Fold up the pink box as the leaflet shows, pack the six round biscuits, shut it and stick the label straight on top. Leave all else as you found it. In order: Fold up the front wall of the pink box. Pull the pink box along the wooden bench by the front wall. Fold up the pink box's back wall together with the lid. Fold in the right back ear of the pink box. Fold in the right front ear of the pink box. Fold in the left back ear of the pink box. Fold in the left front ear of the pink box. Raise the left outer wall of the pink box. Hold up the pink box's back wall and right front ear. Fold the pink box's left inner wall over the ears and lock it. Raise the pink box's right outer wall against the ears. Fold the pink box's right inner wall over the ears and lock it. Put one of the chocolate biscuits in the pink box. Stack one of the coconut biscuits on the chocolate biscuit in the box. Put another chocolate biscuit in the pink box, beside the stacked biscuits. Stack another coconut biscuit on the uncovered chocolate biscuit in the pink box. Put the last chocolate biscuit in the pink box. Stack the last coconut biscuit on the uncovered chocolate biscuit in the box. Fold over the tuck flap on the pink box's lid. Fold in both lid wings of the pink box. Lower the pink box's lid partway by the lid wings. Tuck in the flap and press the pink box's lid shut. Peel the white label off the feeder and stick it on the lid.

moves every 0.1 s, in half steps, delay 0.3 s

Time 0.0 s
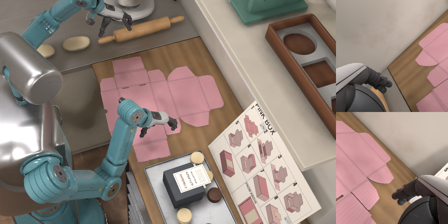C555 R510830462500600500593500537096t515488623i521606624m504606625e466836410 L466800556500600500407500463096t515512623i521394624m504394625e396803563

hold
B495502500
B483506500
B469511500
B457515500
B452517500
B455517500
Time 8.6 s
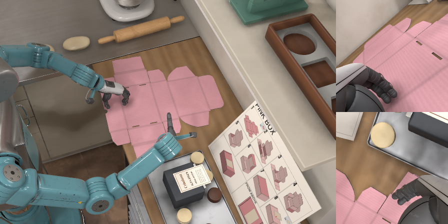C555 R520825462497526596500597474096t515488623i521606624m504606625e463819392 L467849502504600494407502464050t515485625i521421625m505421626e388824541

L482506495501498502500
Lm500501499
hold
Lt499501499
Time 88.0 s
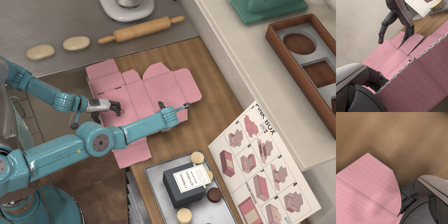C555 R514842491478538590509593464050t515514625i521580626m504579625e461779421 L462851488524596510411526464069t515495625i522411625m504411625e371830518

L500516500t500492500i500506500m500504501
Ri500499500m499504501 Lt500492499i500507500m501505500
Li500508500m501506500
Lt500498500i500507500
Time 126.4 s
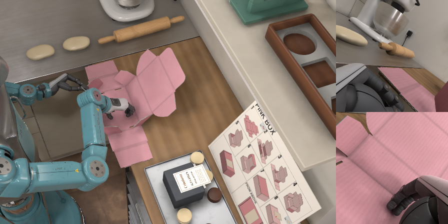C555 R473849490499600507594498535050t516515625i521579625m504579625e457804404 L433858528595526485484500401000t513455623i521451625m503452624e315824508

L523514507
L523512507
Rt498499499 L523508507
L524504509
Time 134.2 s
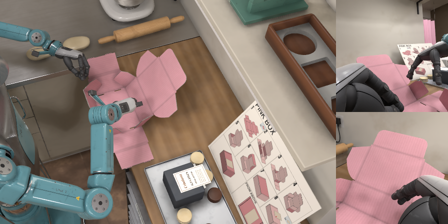C555 R477822480476583550591501541096t515488623i521604625m504607625e462804377 L438821512535570438409542496000t513453622i521450625m504449625e328794555

R516496467516498506500e490496448 L536490473524524496500
R518500466516498506500 L536492473523526497500
R518504466517498508500 L536494473523526497500
R516512467517498508500 L536498473524526496500
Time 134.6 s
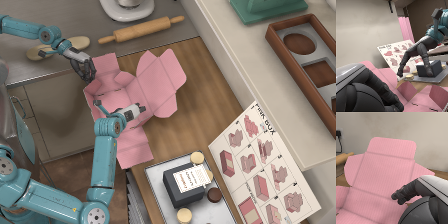C555 R480821474472576558591501542096t515488623i521604625m504607625e460804366 L444819507527579445411542517000t513453622i521450625m504449625e341797557

R517514469517498508500 L539500474524526496500
R518518470517498508500 L539502474525524498500
R518520472517498508500 L537506475525524498500
R515524476516498506500 L536510478524526496500
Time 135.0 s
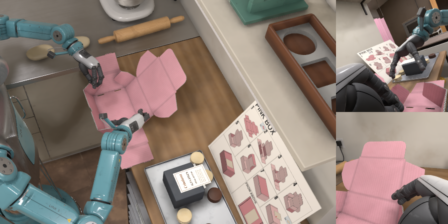C555 R483822468467567566590501543096t515488623i521604625m504607625e457804356 L451819502519587455418539541000t513453622i521450625m504449625e357802556

R515528480516498506500 L537512479524526496500
R512534484517498508500 L535514480524524496500
R512536488517498508500 L533518481523524497500
R508538494515498509500 L532524484523526497500
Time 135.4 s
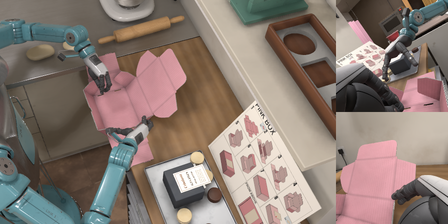C555 R486827463463557573589501545096t515488623i521604625m504607625e454804350 L459821498514594468428531562000t513453622i521450625m504449625e372803553

R507538501515500509500 L531528486524526496500
R505538507516500506500 L527532488524524496500
R504536509516498506500 L521534488524524496500
R503536512516498506500 L519536489524524496500
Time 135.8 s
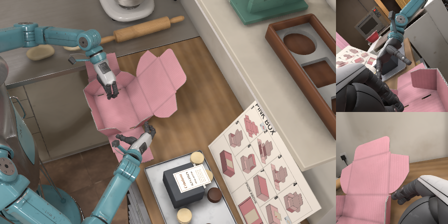C555 R488835462458545579589501546096t515488623i521604625m504607625e452806349 L467827495511598484443519580000t513453622i521450625m504449625e384803548

R501530513513498505500 L516538491525524498500
R501516506508500503500 L512540493523524498500
L509540496518520496500
L505542498
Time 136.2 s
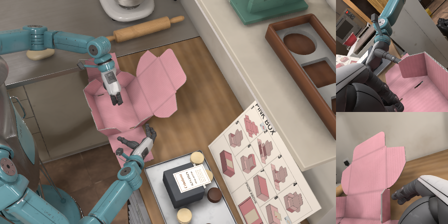C555 R489841464456535582588500547096t515488623i521604625m504607625e447815356 L470834494512599498457507590000t513453622i521450625m504449625e392802544

L504542500
L503544501
L502534499
L500520500
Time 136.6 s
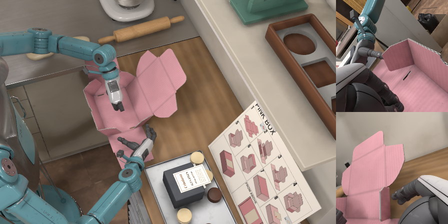C555 R489841464456534583588500547096t515488623i521604625m504607625e446816356 L472843493513599505465500594000t513453622i521450625m504449625e395803541

hold
hold
hold
L502504499
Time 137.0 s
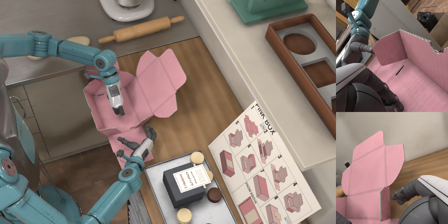C555 R489841465456534583588500547096t515488623i521604625m504607625e446816356 L472847493513599504465500594000t513453622i521450625m504449625e394805540

L502512499
L500516500
L499514498
hold
L498510501
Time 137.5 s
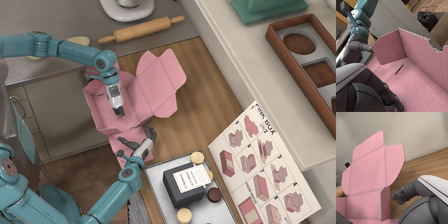C555 R489841464456534583588500547096t515488623i521604625m504607625e446816356 L472849493513599504465500594000t513453622i521451625m504449625e394805539

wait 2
Rt500499500i500503499
Rt500493497i500510496m500504498
Rt500485492i500516491m500512493
Rt502480487i500520486m500516489
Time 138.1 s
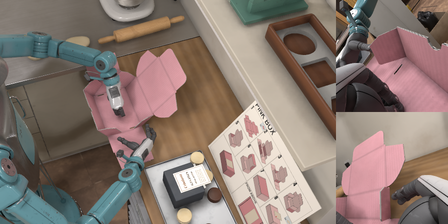C555 R489841464456534583588500547096t515488623i521604625m504607625e446816356 L472849493514599504465501594000t512453622i521452625m504449625e394806539

Rt499483487i500517486m500516488
Rt500489490m500511491
Rt502495495m500509493
Rt500498498m500505496
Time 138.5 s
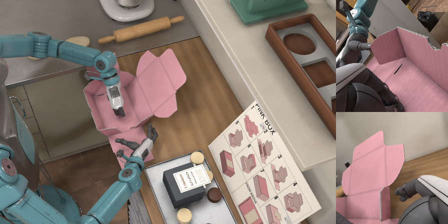C555 R489841464456534583588500547096t516468612i521624613m504622615e446816356 L472849493514599504465501594000t512453622i521452625m504449625e394806539

Rt499499499
R506508508500494500500
R513520520499482498500
R519526529501472497500
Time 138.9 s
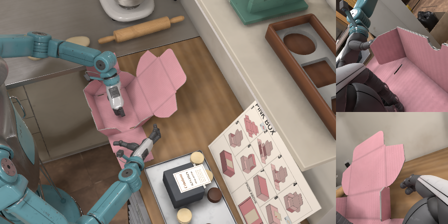C555 R489841464456534583588500547096t516464607i522630607m504630609e446816356 L472849493514599504465501594000t512453622i521452625m504449625e394806539

R523528532501470497500
R514522531501474497500
R501512532501484497500
R491508530501492497500
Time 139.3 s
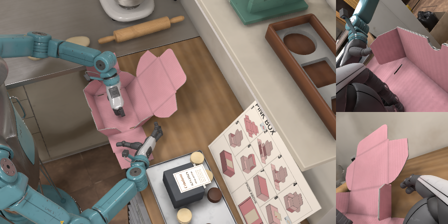C555 R491845468445534576581499559096t515463606i522630607m504630608e449817370 L472849493514599504465501594000t512453622i521452625m504449625e394806539

R488508532500494500500
R486506522502496499500
R479504507503500497500
R473502494502502495500
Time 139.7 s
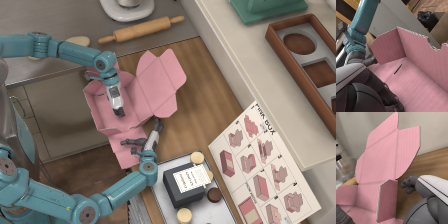C555 R491848474437534570574497568096t515463606i522630607m504630608e451817380 L472849493514599504465501594000t512453622i521452625m504449625e394806539

R472500491502500495500e485512467 L498510501503500501500
R473500492502502495500
R473502494502506495500
R473502494501508493500i500499500
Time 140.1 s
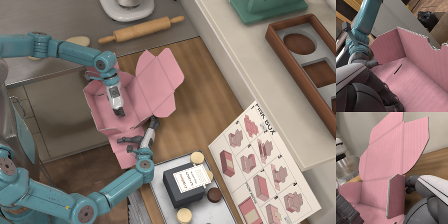C555 R486848476438535570573494568096t515463606i521630607m504630608e448819377 L472849493514599504465501594000t512453622i521452625m504449625e394806539

R473502494501508493500
R478502499499510494500
R483504501500514496500
R486504504500518496500i500497502
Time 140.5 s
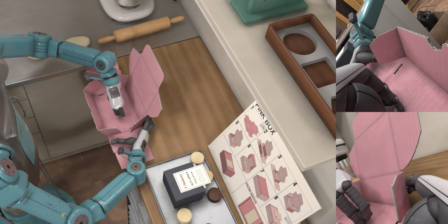C555 R480848474443537574576489564096t515463606i521631606m504630608e444822370 L472849493513599505465500594000t512453622i521452625m504449625e394806539

R489504505498520496500i500497503
R491502504499514498500i500496503
Ri500496503
R498502501500502500500i500496503
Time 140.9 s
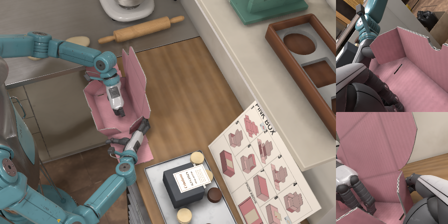C555 R478849475452539579582487556096t515463606i521631605m504630608e441823365 L472849493513599505465500594000t512453622i521452625m504449625e394806539

hold
R498502501i501496504
hold
Re504496498
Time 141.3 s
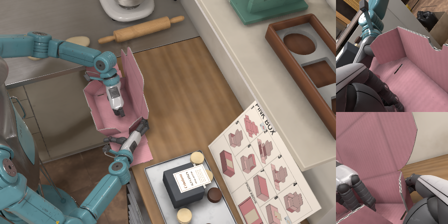C555 R478849475457539581585487552096t515463606i521631606m504630608e440823364 L472849493513599505465500594000t512453622i521452625m504449625e394806539

R495504502500504500500
R490502507500510500500i501495503
R489502509498512501500i501495503
R491500509500510500500
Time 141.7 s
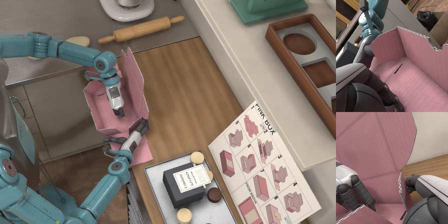C555 R478849475458539582585487550096t515463606i521631607m504630608e441822363 L472849493513599505465500594000t512453622i521452625m504449625e394805539

R493496505502506505500i501494504
R495494504504504509500
R497492503505502511500
R497490503507500510500
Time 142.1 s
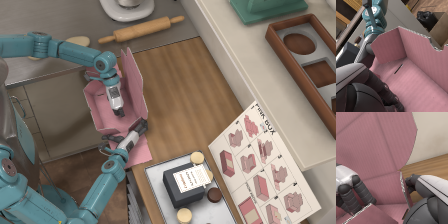C555 R477849476464538585589488543096t515463606i521630606m504630608e443820361 L472849493513599505465500594000t512453622i521452624m504449625e394806539

R498488505507500510500
R500488504504500509500t501501500
R502488505502500510500
R502486505502500510500t502501500i502497501
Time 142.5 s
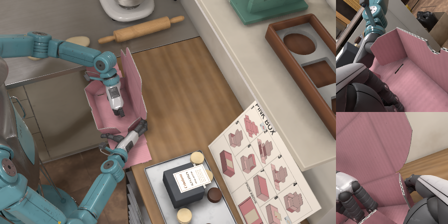C555 R476847477462532587590493542096t513463606i521628608m504630608e442821361 L472849493513599505465500594000t512453622i521452624m504449625e394806539

R502486505502500510500t504501501i502498501
R501488506502500510500t504501501i502499501
R501488506502500510500t504501501i502500501e525480498
R502488505500500509500t504501501
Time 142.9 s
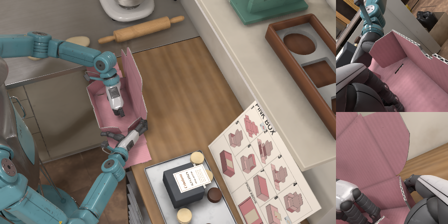C555 R476844477460527587591499542096t513463605i521627608m504630608e444819361 L472849493513599505465500594000t512453622i521453624m504449625e394805539

R503492503t504501501i502499501
R503496503501500502500 L501510502
Rt504502502i501500500
hold
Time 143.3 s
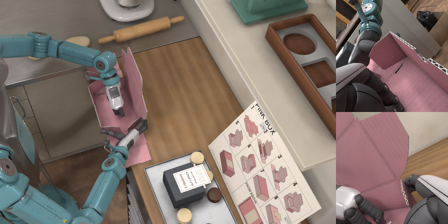C555 R476842477458525587591505542096t514463605i522629608m504630608e450814360 L472849493513599505465500594000t512453622i521453624m504449625e394806539

hold
L501508502
Ri499500500 L501506502
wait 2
L500504500
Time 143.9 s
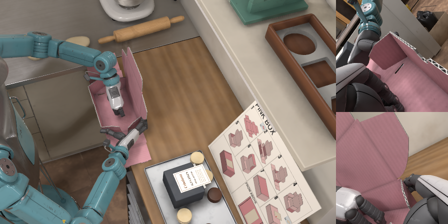C555 R476842477458524587590504543096t516463606i522629607m504630608e448816360 L472849493513599505465500594000t512453622i521453624m504449625e394806539

L500502500
hold
Rt502502502 L500500500
hold
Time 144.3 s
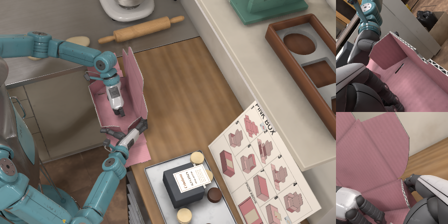C555 R476842477458524587590504543096t516463606i521630607m504630608e448816360 L472849493513599505465500594000t512453622i521453624m504449625e394806539

Rt501502501 L500498500
Rt500501501 L500496500
R500500500t498500499 L500494500
Rt498499499
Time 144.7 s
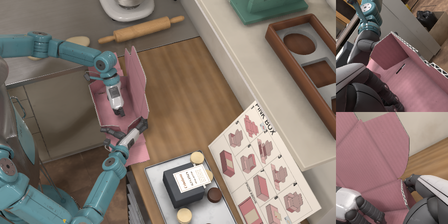C555 R476842478458524587590505542096t518465607i521630607m504630608e448816360 L472849493513599505465500594000t512453622i521452625m504449625e394805539

hold
hold
hold
R507492501493496514500 L513498499
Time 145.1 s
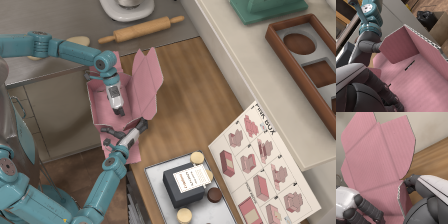C555 R476842478458524587591505542096t516465607i521630607m504630608e449815360 L472848493513599505465500594000t512453622i521452625m504449625e394805540

R514484502487492525500e561436504 L526498499
R517482503485496526500e567422508 L537498499
R507486506486500524500e537454505 L539500500
R511488504490502517500e511486506 L536500502
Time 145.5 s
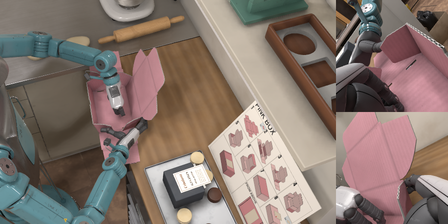C555 R477840478455524586589511544096t516464606i521629607m504630608e455808360 L473848493513599505465500594000t512453622i521452625m504449625e396805538

R521496502493498510500 L529500502
R528498503 L526500504
R531498506500494500500 L524500505
R529500507500492500500 L522500506500500500500
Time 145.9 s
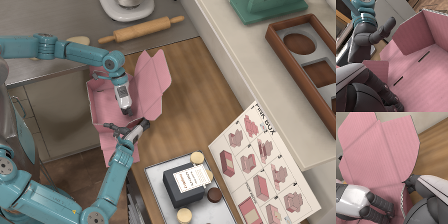C555 R479838479451524584586528543096t516464606i521629607m504630608e460803362 L481848493513599505465500594000t512453622i521452625m504449625e402802534

R527500506500492500500 L522500506
R528500505500494500500 L525500507
R528500505500494500500 L525500507
R521500504 L504500505
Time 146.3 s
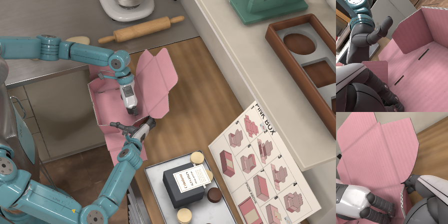C555 R485837480446525581584528547096t516464606i521629607m504630608e459806366 L486848495513599505465500594000t512453622i521452625m504449625e406801531

L467502499
L438502499
R500500500 L429500498
L445500498
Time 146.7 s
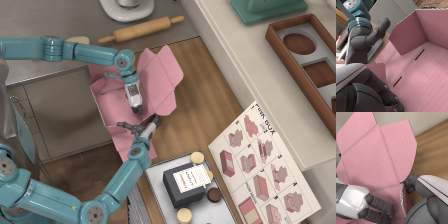C555 R490838481444524579582529550096t516464606i521629607m504630608e459807370 L488848495513599505465500594000t512453622i521452625m504449625e406801531

L473500499
hold
hold
L500506500
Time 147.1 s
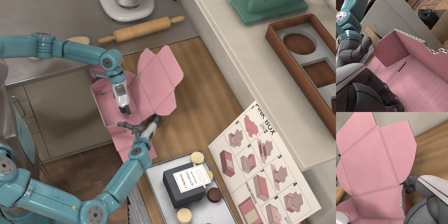C555 R490838481444525579582529549096t516464606i521629607m504630608e459807370 L476848495513599505465500594000t512453622i521452625m504449625e397804538

L500510500
L500514500
L500512500
L500512500
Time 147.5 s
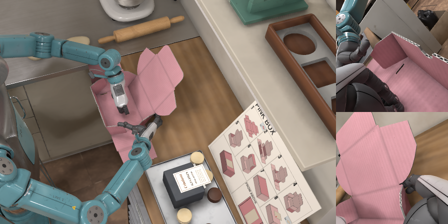C555 R490838481444525579582529549096t516464606i521629607m504630608e459807370 L476849495513599505465500594000t512453622i521452625m504449625e397805538

hold
hold
hold
R493498499499500498500t500504504i500495504m500495504
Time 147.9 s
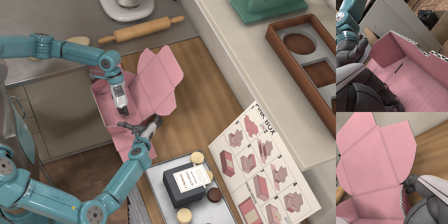C555 R490838481444525579582529549096t516464606i521629607m504630608e459807370 L476849495513599505465500594000t512453622i521453624m504449625e397805537

R483498497
R481498495498500496500i500500501m500495504
R479500496498498496500t500503503i500502498m500495504
R481498495498498496500m500496504e505488482
R481498495t500503502
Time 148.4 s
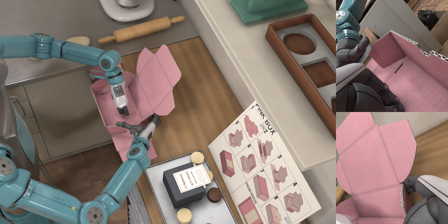C555 R488837480444526579583528549096t515467610i521626610m504626612e459807368 L476849495513599505465500594000t512453622i521453624m504449625e397805537

R488498497499500498500t500503502m500500499
R494500501m500498501
Ri500497502m500495502
Rt500508504i500493504m500491503
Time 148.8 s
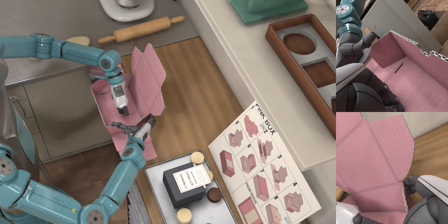C555 R484837479445528579583526549096t516470612i521629608m504625614e460804365 L476849495513599505465500594000t512453622i521453624m504449625e397805537

Rt500516508i499488507m500489504
Rt500517508i499489506m500489504
Rt500513506i500492504
Rt500509503i500494503m500492503
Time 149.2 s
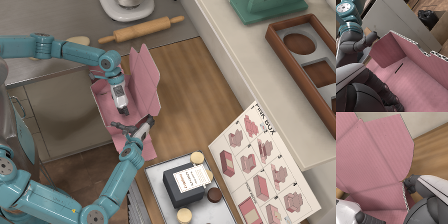C555 R484837479445528579583526549096t516475615i521624610m504623614e460804365 L476849495513599505465500594000t512453622i521453624m504449625e397805537

Rt500507502i500495503m500492503
Rt500506501i500495503m500492504
Rt498479491i501506499m500505499
Rt498478491i501508498m500506498
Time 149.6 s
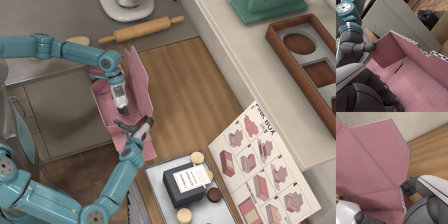C555 R484837479445528579583526549096t516492623i521615615m504617617e460804365 L476849495513599505465500594000t512453622i521453624m504449625e397805537

Rt499481492i501509497m500507497
Rt500493496i500503499
Rt501498498m500500499
Rt501499499i500498501m500498501
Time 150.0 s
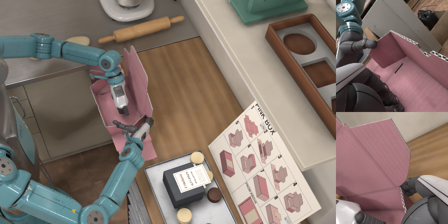C555 R484837479445528579583526549096t514477617i521621615m504622616e460804365 L476849495513599505465500594000t512453622i521453624m504449625e397805537

Rm500498501
R500502500i500497501
R500506500
R503508503500502500500i499497501
R508506508502504499500i499498501m500499500
R512504512502506499500
